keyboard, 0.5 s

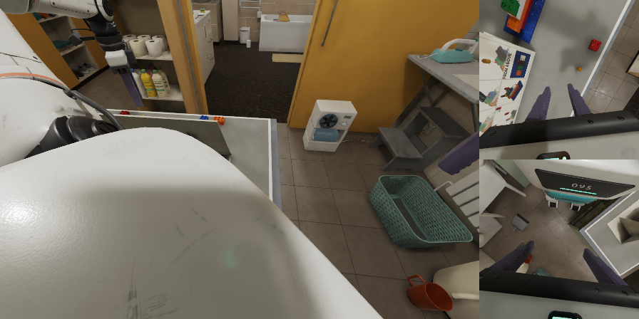R 208 96 32, 0 100 0, -58 0 82, 128. L -374 338 592, 0 100 0, -41 0 91, 44. Base. Head 54 49. Camera 488, 0 75 66, 100 0 0

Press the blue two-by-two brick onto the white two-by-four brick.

L> d81 f15 w20 q20
